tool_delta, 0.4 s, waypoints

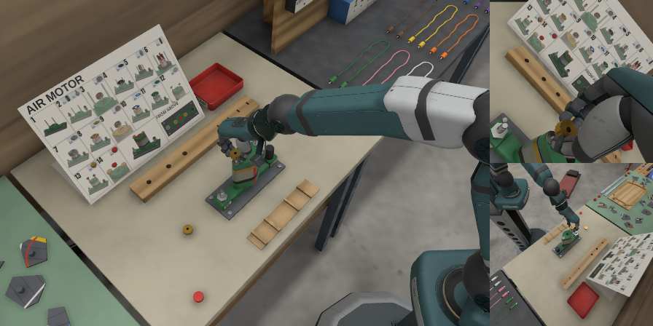R -24 787 582, -1 100 3, -81 -3 58, 17, tips 16 28 124, 21 61 126, 4 61 126. Base. Camera 964, 0 82 58, 100 0 0

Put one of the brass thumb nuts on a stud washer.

R499500501500500501485t501511497i500494498m501494498 B500500500
